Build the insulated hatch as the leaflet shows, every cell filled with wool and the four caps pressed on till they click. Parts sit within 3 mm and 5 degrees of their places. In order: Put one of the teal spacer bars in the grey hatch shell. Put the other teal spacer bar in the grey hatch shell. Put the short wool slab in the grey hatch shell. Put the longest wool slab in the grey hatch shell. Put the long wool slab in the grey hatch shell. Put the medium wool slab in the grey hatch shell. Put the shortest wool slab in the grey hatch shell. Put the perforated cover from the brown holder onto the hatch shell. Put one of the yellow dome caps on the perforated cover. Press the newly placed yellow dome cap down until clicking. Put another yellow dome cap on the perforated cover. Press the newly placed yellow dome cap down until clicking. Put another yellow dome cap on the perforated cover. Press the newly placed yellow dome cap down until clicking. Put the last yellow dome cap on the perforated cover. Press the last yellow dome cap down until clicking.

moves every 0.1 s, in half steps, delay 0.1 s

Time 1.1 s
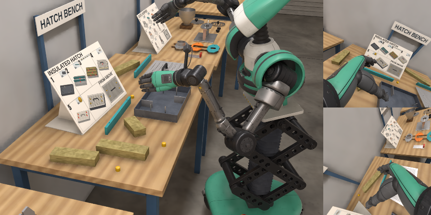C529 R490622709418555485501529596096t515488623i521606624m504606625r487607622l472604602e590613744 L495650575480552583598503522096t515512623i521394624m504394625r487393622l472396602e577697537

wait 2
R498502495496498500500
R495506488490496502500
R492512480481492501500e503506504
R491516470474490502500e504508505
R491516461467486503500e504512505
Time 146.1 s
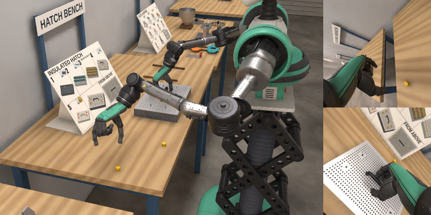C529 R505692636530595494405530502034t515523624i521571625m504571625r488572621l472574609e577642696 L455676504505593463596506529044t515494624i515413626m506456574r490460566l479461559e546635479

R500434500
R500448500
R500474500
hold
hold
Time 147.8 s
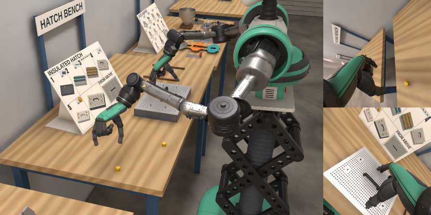C529 R505680636530595494405530502096t515488623i524605624m506606625r490540567l479538563e576639697 L455676504505593463596506529044t515494624i515413626m506456574r490460566l479461559e546635478

R477494508502514505500t500511501i500489501m500489500r500500499l500501497
R462490516503522511500t500512501i500489500m500487500
R450488521506528514500t500513500i500493499m500488500
R442486524508532515500t500512500i500492499m500488500
R438488524509536516500t500513500i500489500m500488500
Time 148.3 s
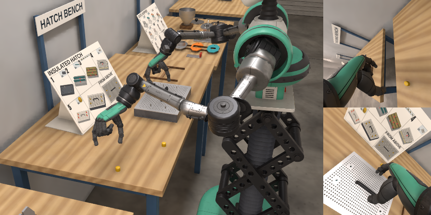C529 R494678640520598492405521522068t515506624i523590626m506588625r490540566l478539560e572639694 L455676504505593463596507529044t515494624i515413626m506456574r490460566l479461559e546635478

R438492524509536516500t500513500i500489500m500488500e470492480
R440496525509536514500t500511500i500488500m500488500
R436498527509536514500t500509500i500488500m500489500
R435500529508536511500t500501500i500498500m500499500
R435508529508534511500t501512498i500494499m500494499r500501498l501500498
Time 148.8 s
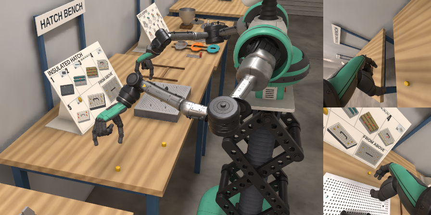C529 R477677647506600496416508553036t515521624i523572626m506572625r490540566l478539560e564638687 L455676504505593462596507529044t515494624i515413626m506456574r490460566l479461559e546635479

R436518527509534509500t500502500i500497500m500498500r500501500l501500500
R445536523507530508500t500502500i500497500m500498500
R458554519505524507500t501512497i499492498m500493498r500500499l500500499
R476568512504514505500t500499500i501500500m500500501r500499500l500499500
R488566505501506503500i501502501m500502501l500500501e499516481
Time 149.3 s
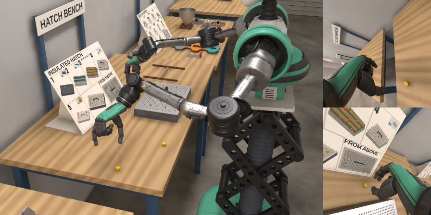C529 R464688653500600500430500572019t516531623i523565624m506566624r490540565l479539559e557640677 L455676504505593463596506529044t515494624i515413626m506456574r490460566l479461559e546635479

R497550501r500500501l500500501e502510492
R503524499i500501500
R503506499502500501500
hold
hold
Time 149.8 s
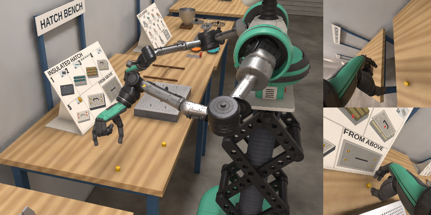C529 R464694653499600501431499572030t515524624i524569625m506570625r490540566l479539560e558641676 L455676504505593463596506529044t515494624i515413626m506456574r490460566l479461559e546635479

hold
R499524502
R499546502
R499556502498500499500
R499546502
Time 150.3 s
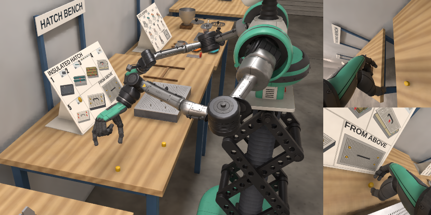C529 R464702653500600500431500572030t515524624i524569625m506570625r490540566l479539560e558644674 L455676504505593463596506529044t515494624i515413626m506456574r490460566l479461559e546635479

R500532500
R501520498
R500510500
hold
hold
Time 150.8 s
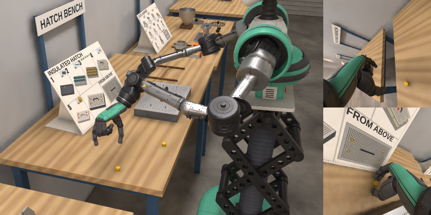C529 R464706653499600500431500572030t515524624i524569625m506569625r490540566l479539560e558646672 L455676504505593463596507529044t515494624i515413626m506456574r490460566l479461559e546635479

R502504501
R502506501
hold
hold
R500502500
R500498500t500500501
R502496501i499501500m501500500
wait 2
Ri501500500
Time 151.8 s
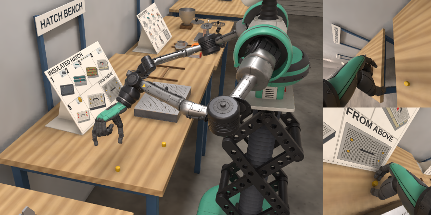C529 R464706653500600500431500572030t515524625i523570625m507569625r490540566l479539560e558646672 L455676504505593463596506529044t515494624i515413626m506456574r490460566l479461559e546635479

Rt500505499i501498500m499497500
Rt500510499i500492500m499492500
Rt500511500i500488500m500488500
Rt500501500i500499500m500499500
Rt500506498i500498499m500498499r500500498l500500499
Rt501510497i499497499m499497498r500500497l501500497
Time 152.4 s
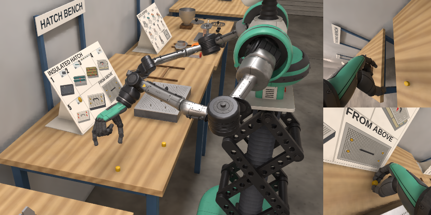C529 R464706653500600500431500572015t515532624i524563625m506562625r490540566l479539560e558646672 L455676504505593463596506529044t515494624i515413626m506456574r490460566l479461559e546635479

R500496500t501512497i499494499m500494498r500500497
R500484500t501509497m500494498r500500497l501501497
R500468500i499494498r500500497
R500448500r500500497l500500498
R500432500r500500497l500500498e495474518
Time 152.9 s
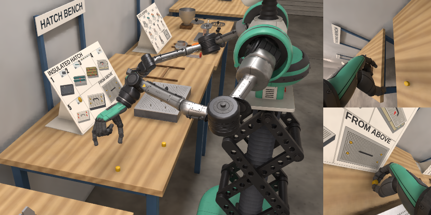C529 R464702653499600500431500572010t515536623i524561625m506560625r490540561l479540556e558644674 L455676504505593463596506529044t515494624i515413626m506456574r490460566l479461559e546635479

R500418500l500500498e492468519
R502414501i499496499r500501497l500501498e492468516
R500424500
R500440500
R500464500t500509498m500496499r500501499l500501498
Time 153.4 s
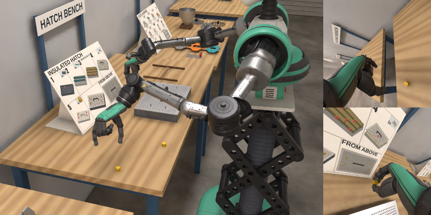C529 R464682653499600500431500572010t516536623i523561625m506560625r490541557l478541553e556637678 L455676504505593463596507529044t515494624i515413626m506456574r490460566l479461559e546635479

hold
hold
Rr499501499
hold
hold
R526496507501500503500
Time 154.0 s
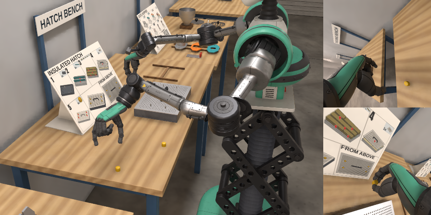C529 R464679653500600500431500572010t515536624i523561625m506560625r490542556l478542551e556636678 L455676504505593463596506529044t515494624i515413626m506456574r490460566l479461559e546635479

R552494514502500505500
R577490520501500507500
R592490523501500507500e567508569
R599492527e572502570
R600498530e574498562
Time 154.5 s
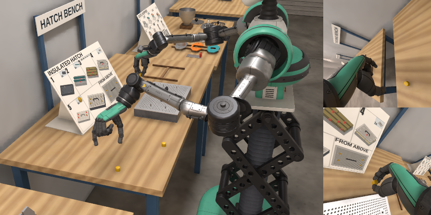C529 R480677658494600501431495572010t515536624i523561625m506560625r490542556l478542551e570639693 L455676504505593463596506528044t515494624i515413626m506456574r490460566l479461559e546635479

R595508530498500495500e571498553
R588518531498500490500
R568538525498500490500
R547552518499500493500
R527560510
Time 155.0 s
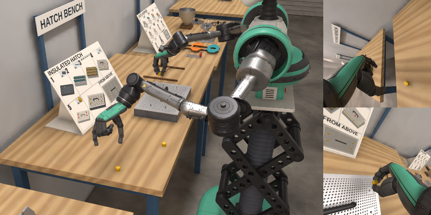C529 R501682665498600500431498572010t515536624i523561625m506560625r490542556l478542551e586639702 L455676504505593463596507529044t515494624i515413626m506456574r490460566l479461559e546635478

R512554504
R503534499
hold
hold
hold
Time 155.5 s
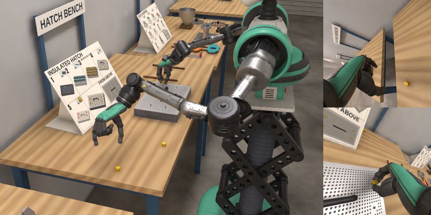C529 R504691665499600500431499572010t515536624i523561625m506560625r490542556l478542551e588641702 L455676504505593463596507529044t515494624i515413626m506456574r490460566l479461559e546635478

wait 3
R499504502
R498506504
R499508502
R500508500
R500508500
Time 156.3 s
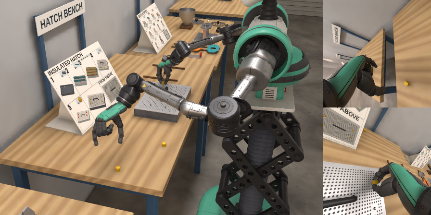C529 R503693666499600500431499572010t515536624i523561625m506560625r490542556l478542551e588642702 L455676504505593463596506529044t515494624i515413626m506456574r490460566l479461559e546635479

R500506500
R500506500
R501506498
hold
hold
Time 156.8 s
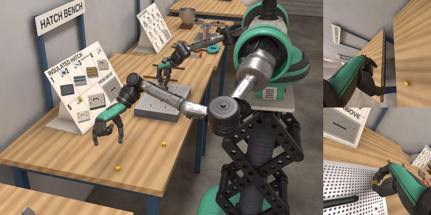C529 R503695665499600500431499572010t515536624i523561625m506560625r490542556l478542551e588643702 L455676504505593463596506529044t515494624i515413626m506456574r490460566l479461559e546635479

R502500501
hold
Rt500506498i500496499m500496498r500501500
R500502500t500502499i500499499m500499499r500501500
R500504500t500499500i500501500m500501500r500499500
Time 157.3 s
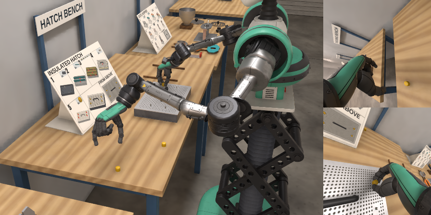C529 R503695666499600500431499572010t515536624i524561625m507560625r490543556l478542551e588643702 L455676504505593463596506529044t515494624i515413626m506456574r490460566l479461559e546635479

R500500500t500499500i499502500m500501500r500499500
R500494500t500499500i500502500m500502500
R500488500t500498500i500502500m500503500
R500484500t500496500i500504500m500504500
R500482500t500496500i500503500r500500501l500499501
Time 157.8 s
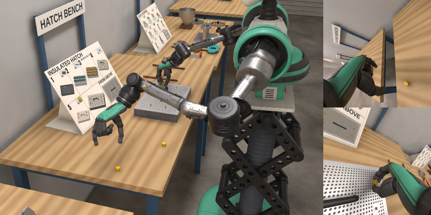C529 R503694666499600500431499572016t515533624i524565625m507564625r490542556l478542551e588642702 L455676504505593463596506529044t515494624i515413626m506456574r490460566l479461559e546635479

R500482500t500496500i500501500r500498503
Ri500499500r500499506l500499504
hold
Rr500500503l501499506
R500498500r500500502l501499504
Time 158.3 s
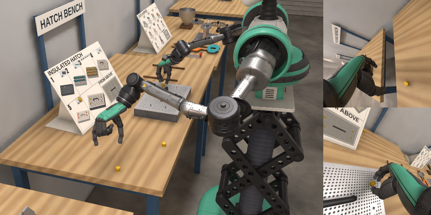C529 R503691666499600500431499572022t515529624i523566625m507566625r490541562l478540555e588642702 L455676504505593463596506529044t515494624i515413626m506456574r490460566l479461559e546635479

Rt500502500i500498500m500497500r500500504l501499504
R500502500t500504500i500496500m500495500
R500506500i500496500m500495500r500500502
R501508498t500503500i500495500m500495500e499494502
R501506498t500503500i500495500m500495500e499494502
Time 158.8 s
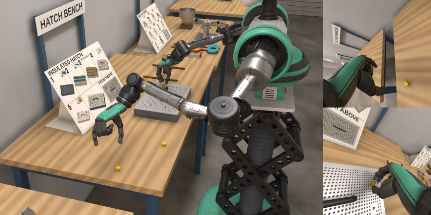C529 R503692666499600500431499572014t515532624i523562625m507561625r490540566l479539560e588641702 L455676504505593463596506529044t515494624i515413626m506456574r490460566l479461559e546635478

R502506501i500496500m500497500
R502510501t500503500
R503512499m500498500
R501514498t501508497i499495498m499495498r500500498l500501498
R502514496t502515495i499492497m499492497r500500497l501500497
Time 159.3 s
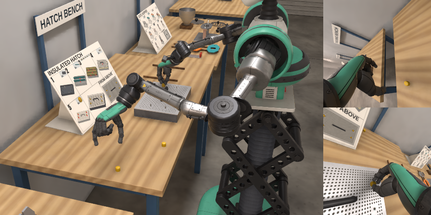C529 R503693666499600501431498572006t515536624i523557625m506557625r490540566l479539560e588641702 L455676504505593463596507528044t515494624i515413626m506456574r490460566l479461559e546635479

R503516495t501514495i499493497r500500497l501500497
R505516496t501513495i499495498m500492497r500500497l501500497
Rt501512495r500500497
Rt501510496i499496499m500493498r500500497l500500498
Rt501509497r500500497l500500498
